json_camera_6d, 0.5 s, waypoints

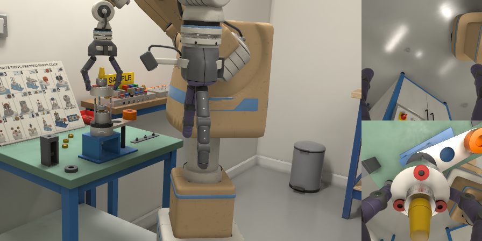R -254 -112 1356, -5 97 24, 90 -6 42, 69, tips 0 -45 146, 0 41 147. L 21 34 645, -5 97 24, -13 -25 96, 126, tips 0 75 146, 0 -74 147. Base. Camera 473, 5 -97 -24
{"right": {"position": [-0.254, -0.112, 1.356], "rotation": [-0.423, -0.240, 0.874, 0.905, -0.056, 0.422], "gripper": 0.069, "thumb": [0.000, -0.045, 0.146], "index": [0.000, 0.041, 0.147]}, "left": {"position": [0.021, 0.034, 0.645], "rotation": [-0.990, -0.016, -0.139, -0.130, -0.247, 0.960], "gripper": 0.126, "thumb": [0.000, 0.075, 0.146], "index": [0.000, -0.074, 0.147]}, "base": [0.000, 0.000, 0.000]}

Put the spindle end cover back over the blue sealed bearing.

{"right": {"position": [-0.254, -0.103, 1.357], "rotation": [-0.407, -0.242, 0.881, 0.912, -0.053, 0.407], "gripper": 0.054, "thumb": [0.000, -0.021, 0.142], "index": [0.000, 0.005, 0.137]}, "left": {"position": [0.021, 0.035, 0.645], "rotation": [-0.990, -0.015, -0.138, -0.130, -0.248, 0.960], "gripper": 0.126, "thumb": [0.000, 0.075, 0.146], "index": [0.000, -0.074, 0.147]}, "base": [0.000, 0.000, 0.000]}
